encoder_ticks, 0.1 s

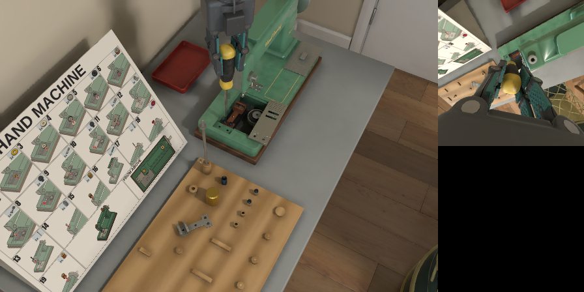R joints 116 13 62 66 123 82 101, 901 11 238, 0 1 -100, -84 -55 -1, 28. Torso joints 531. Base. Camera 727 605 840, 17 -54 -82, -96 -29 -1
3373,2194,2753,2799,3448,2982,3200,28,531,0,0,2048

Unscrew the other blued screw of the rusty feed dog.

3374,2195,2750,2799,3451,2980,3220,0,531,0,0,2048
